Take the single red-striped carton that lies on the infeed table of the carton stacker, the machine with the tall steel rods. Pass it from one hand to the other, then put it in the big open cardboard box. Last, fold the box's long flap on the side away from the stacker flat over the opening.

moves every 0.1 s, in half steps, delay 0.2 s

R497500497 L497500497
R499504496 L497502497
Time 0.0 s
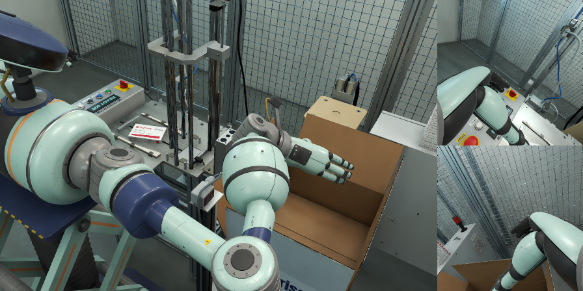C539 R564643420555561557574498432096t515488623i521606624m504606625r487607622e509624326 L370657566580560510520488403096t515512623i521394624m504394625r487393622e300687491

R500516497e522526523 L497516497e504510513
R500532497e522542523 L497532497e504528513
R499546499e522552523 L500548497e504540510
R499546496e521548522 L500546497e503538509
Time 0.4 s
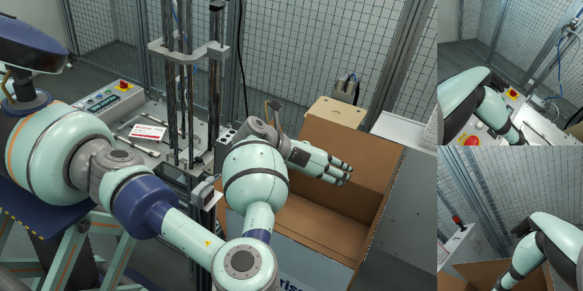C539 R564646420555561557574497432096t515488623i521606624m504606625r487607622e509625326 L370660566580560510520488403096t515512623i521394624m504394625r487393622e300688491

R499542496e521548522 L497542497e503536509
R499538496e521546522 L497538497e503534511
R499536499e522546523 L497538497e503534514
R500536497e522550523 L499536499e503534517
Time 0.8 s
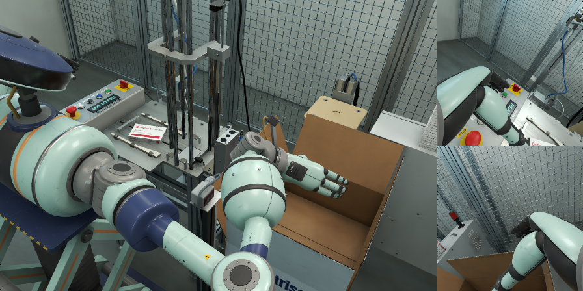C539 R564656420555561557574497432096t515488623i521606624m504606625r487607622e509634326 L370670566580560510520488403096t515512623i521394624m504394625r487393622e300698490

R500528497e522554523 L499526499e501528521
R499512496 L497512497
hold
hold
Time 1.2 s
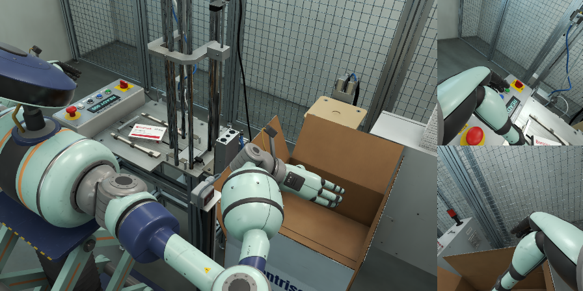C539 R564663420555561557574497432096t515488623i521606624m504606625r487607622e510643326 L370677566580560509520488403096t515512623i521394624m504394625r487393622e300706491

hold
L500500497
R499500499
R497498506500494497500 L516500499501504504500
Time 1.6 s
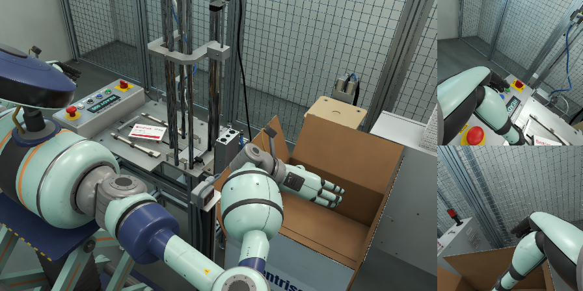C539 R564663420555561557574497432096t515488623i521606624m504606625r487607622e509644326 L370677566580560510520488403096t515512623i521394624m504394625r487393622e299707491

R496494513499484496500 L535504499501506510500
R494492520499476496500 L561508500501510516500
R492490527499470493500 L576514498502514520500
R491490531497466491500 L582526499504516521500e522458563
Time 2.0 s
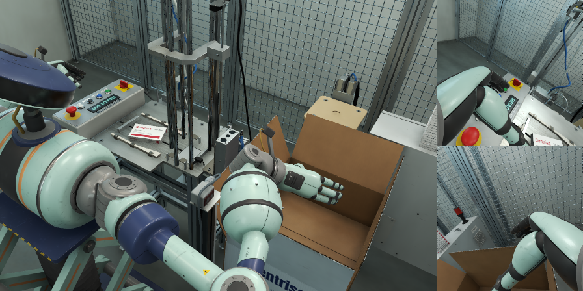C539 R563662423551560561578495438096t515488623i521606624m504606625r487607622e509644326 L375678567577563507518490402096t515512623i521394624m504394625r487393622e299704494

R488492531497464491500 L582536499505518520500e536476557
R485492531499464490500 L579546499507518519500e546494547
R481492532499466490500 L574554498508518514500e553510535
R478492532499466490500 L568562496508518511500e555526522
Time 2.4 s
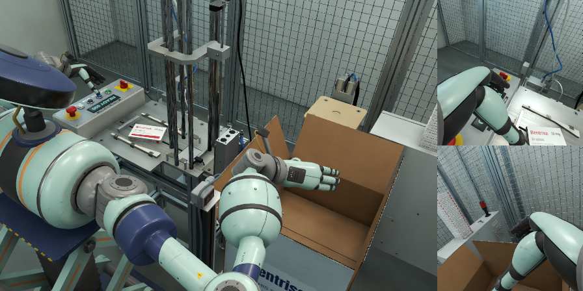C539 R561661430538559571591490460096t515488623i521606624m504606625r487607622e506643323 L393685567567574501507494400096t515512623i521394624m504394625r487393622e302697504

R477494531499464490500 L564568497510516510500
R474494531500464489500 L558572497510516510500
R471496531500466489500 L552574497510516507500
R468498531500468489500 L545574495510514504500
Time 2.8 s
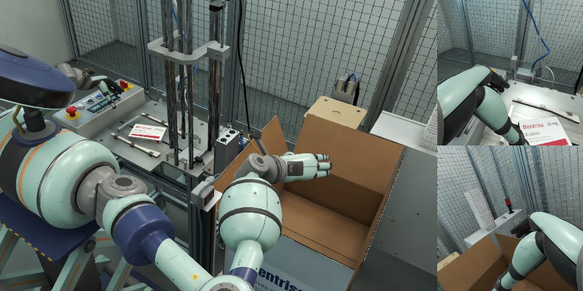C539 R556660438523557579597482484096t515488623i521606624m504606625r487607622e503642321 L407699567559581498495501400096t515512623i521394624m504394625r487393622e310700508

R470498529502468487500 L540572495510512504500e541540491
R474498522502474490500 L531556495508508503500
R481498515502482493500 L523538495504504501500
R487498507 L510520496503502500500
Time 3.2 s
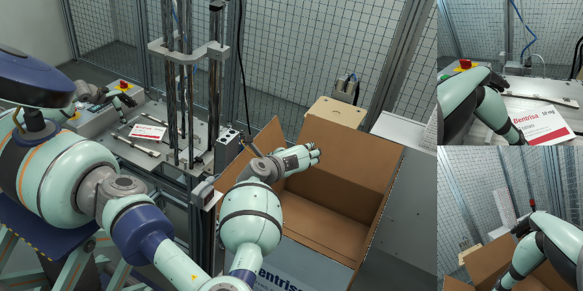C539 R549659445509556583596473507096t515488623i521606624m504606625r487607622e503642320 L417714566555583497485507401096t515512623i521394624m504394625r487393622e315706507

R494498500500496500500
hold
hold
L499498499
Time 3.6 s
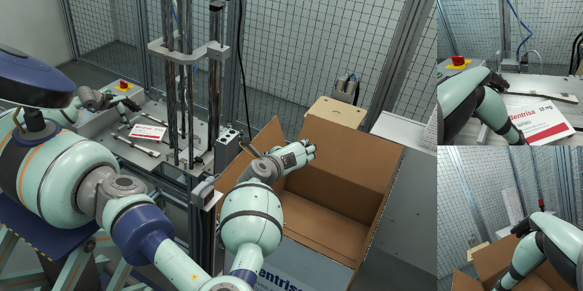C539 R547659447505555583595472513096t515488623i521606624m504606625r487607622e503642321 L419718566555584498483509402096t515512623i521394624m504394625r487393622e317709505

hold
hold
R499496496 L497496497
hold
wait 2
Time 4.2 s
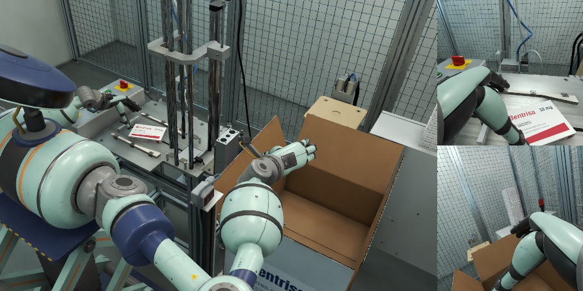C539 R547659447505555583595472513096t515488623i521606624m504606625r487607622e503642320 L419718566555584498483509402096t515512623i521394624m504394625r487393622e317709505

L506518494501500504500
L514536489501500510500
L517544486501500510500
L516540490501500507500
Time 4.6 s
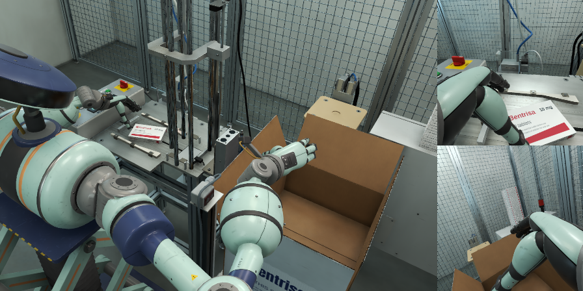C539 R547659447505555583595472513096t515488623i521606624m504606625r487607622e502642320 L419718566555584498483509402096t515512623i521394624m504394625r487393622e318709505

L513538493501500504500
L511534495
L511534495e528520492
L510528496e528518492
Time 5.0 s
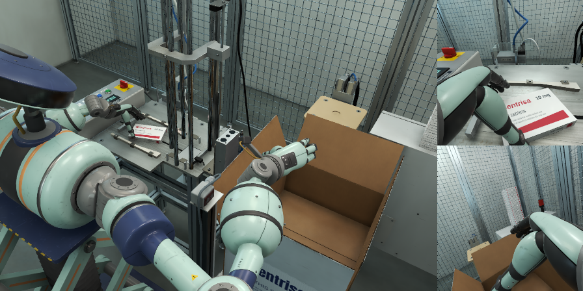C539 R547659447505555583595472513096t515488623i521606624m504606625r487607622e502642320 L423728564549587499483509402096t515512623i521394624m504394625r487393622e321712504

L506516494
hold
hold
L499504499t500499501i500501501m500502500r499504501
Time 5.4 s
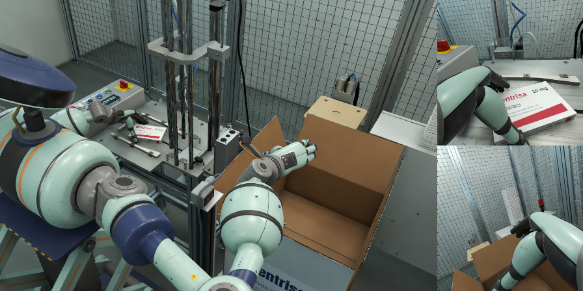C539 R547659447505555583595472513096t515488623i521606624m504606625r487607622e503642320 L425733564549587499483509402096t515512623i521394624m504394625r488392621e324715502

Lt500495501i500505501m500505500r499507501
Lt500492501i500507501m500508500r499511501
Lt499491501i500507500m500505500r499512501
Lt499492501i500505500m500505500r499507501
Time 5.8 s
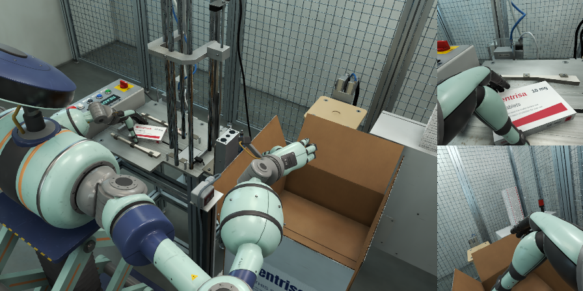C539 R547659447505555583595472513096t515488623i521606624m504606625r487607622e503642320 L425734564549587500483509402096t516512623i521396625m504395625r488392621e324715502

Lt499493501m500502500r499507501
Lt499485502i500506501m500504500r499510501
R497500500t500501501i500499501m500498500r500498500 L499504499t499476502i500511502m500506500
R489500505501494496500t500505501i500495501m500495500r500495500 L497492497497500500500t499477501i500513502m500506500
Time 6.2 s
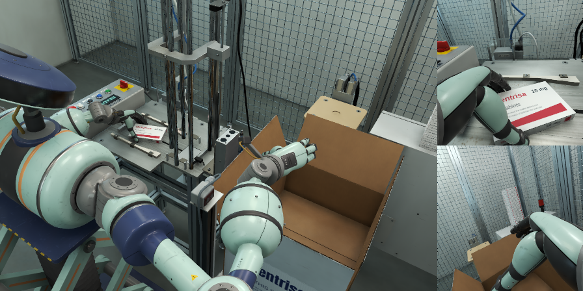C539 R547659447505555583595472513096t515488623i521606624m504606625r487607622e503642320 L425733564549587500483510402087t517505624i521404625m504403625r488398621e324715502

R479502515503484492500t500508501i500492501m500492500r500492500 L497480497i499514501m500507500
R466502525503476489500t500510501i500491501m500490500r500491500 L497466500497502500500t500479500i499516501m500508500r499503501
R457504530503472486500t500510500i500490500m500489500r500490500 L497458500497502500500t500478500r500502500
R450504534503468483500t500510500i500490500m500489500r500489500 L496454499497502497500t500478500i500513501m500506500
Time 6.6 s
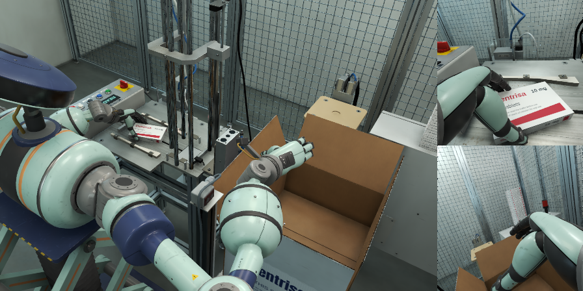C539 R544659449502554584593469518092t515493624i521600625m504601625r488601622e503642321 L425732564549587499482509402082t516501625i521404626m504404625r488404621e324714503

R448506536503468483500t500510500i500490500m500490500r500489500 L494456494497504497500t500481501i500510501m500505500r500501500
R448504536505468485500t500506500i500490500r500490500 L496456490496506499500t500483501i500509501m500504500
R447504534505468485500t500505500i500496500m500495500r500495500 L496452484494506497500t500485501i500508501e512490519
R444506534505466485500t500504500i500497500m500495500r500497500 L495446474492510494500t500486501m500503500e508490517
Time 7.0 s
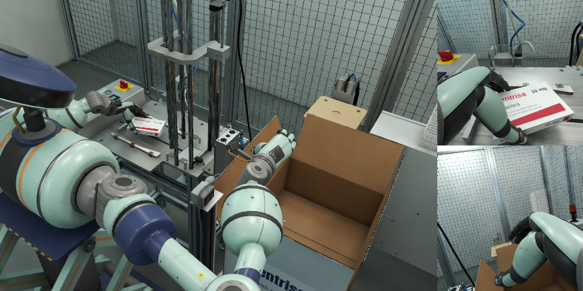C539 R534660457490553584583458537066t515506624i521587626m504587625r488587622e506644323 L425723563550587496480507402082t516502625i521405626m504405625r488405621e323711506

R441506534505466485500t500499500i500499500m500499500 L495440463490512493500t500487501r500501500e505484517
R440504533505468485500t500505500i500495500m500499500 L497438456487514493500e505482517
R439504531505468485500t500501500i500499500m500499500 L499440450486516491500i500509501
R437506530505468485500t500503500i500498500 L504446443487518490500t500486501
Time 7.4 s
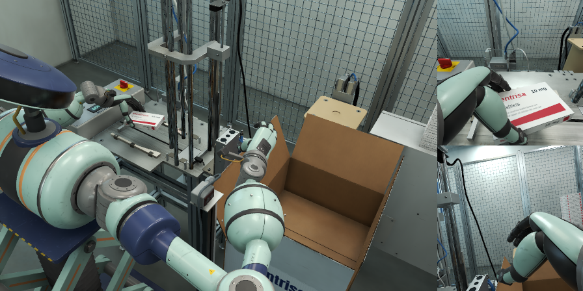C539 R522661465475552581567448554055t515511624i521581626m504581625r488582622e511648328 L424712558552585488474502403082t516502625i521404626m504404625r488404621e322707509

R436506531506468483500i500502500 L508448442487518490500
R436506531507468485500 L511452439487516490500
R434506530507468485500 L515454438486516488500
R436506529505468485500 L518460438487518490500
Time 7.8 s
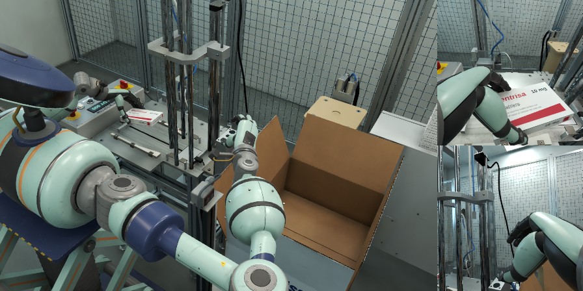C539 R508662471463553576546439565051t515513624i521579626m504581625r488581622e518650335 L425701546555579473462495408082t516502625i521405626m504404625r488404621e320704511

R434506527505468485500 L521462438487518490500e538510511
R433504529507468485500 L524462435487518490500
R433504529507468485500 L527462435487518490500
R433504526507468485500 L528464437487518490500
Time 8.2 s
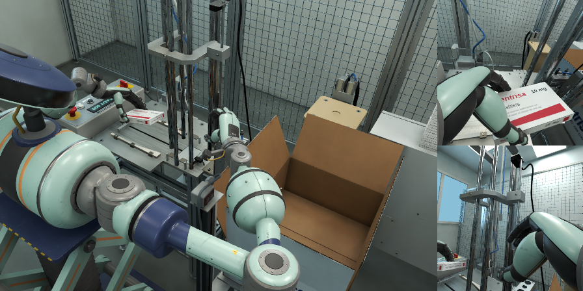C539 R494664478452555568522432570052t515514624i521580626m504581625r488581622e524653346 L429692533556572460450490414082t516502625i521405626m504404625r488404621e324704513

R435502524506468483500 L528466437487516490500
R432502524506468483500 L526468441487516490500
R432500524506468483500 L524470449490514490500
R433500523505468485500 L518478461493510493500e540512501
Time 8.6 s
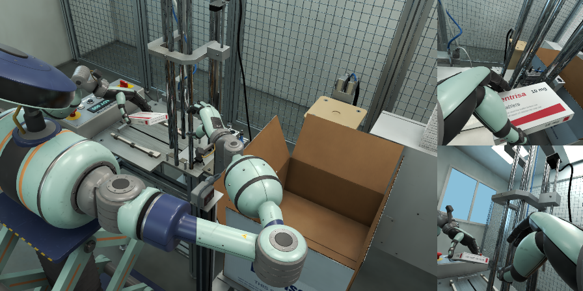C539 R481665483444558560500428569052t515514624i521580626m504581625r488581622e530654359 L435685521555565448440487421082t516502625i521405626m504404625r488404621e331706515

R439498520505472485500 L512484472494508494500
R450500515504478487500 L505492485
R464500509503484492500
R480498502501490496500
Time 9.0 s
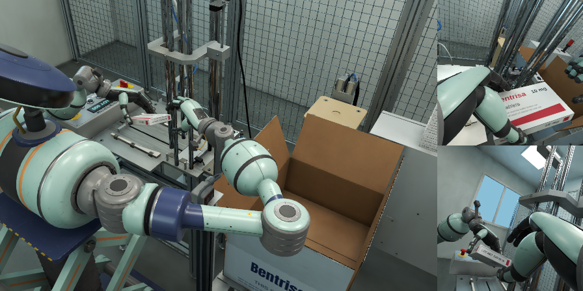C539 R467666488439563548475427564052t515514624i521580626m504581625r488581622e534652375 L439680511554558439433486427082t516502625i521405626m504404625r488404621e338707515

hold
hold
hold
R493514507503500500500
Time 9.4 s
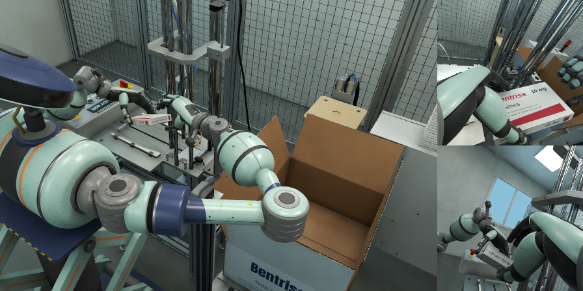C539 R461666490437565543465427559052t515514624i521580626m504581625r488581622e534651381 L440679509553557438432486428082t516502625i521405626m504404625r488404621e338707515

R486528514507500499500
R480528517 L499498499
R477520517503500500500
R474514517
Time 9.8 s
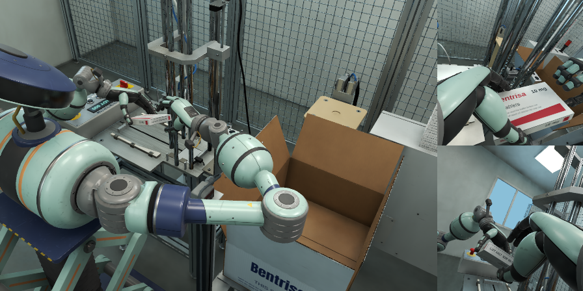C539 R460669491438564544464426557052t515514624i521581626m504581625r488581622e535654383 L440679509553557438432486428082t516502625i521405626m504404625r488404621e338707515

R476512515
R484508510
hold
hold
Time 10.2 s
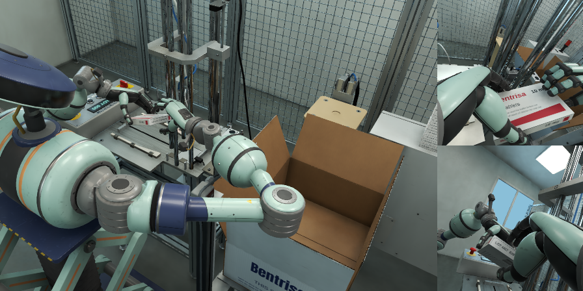C539 R455673495437564545464425556052t515514624i521581626m504581625r488581622e534657389 L440679510553557438432486428082t516502625i521405626m504404625r488404621e338707515

Rt500502500i500498500m500498500r500498500
Rt500505500i500495500m500495500r500495500
Rt500508500i500492500m500492500r500492500
Rt500510500i500490500m500490500r500490500
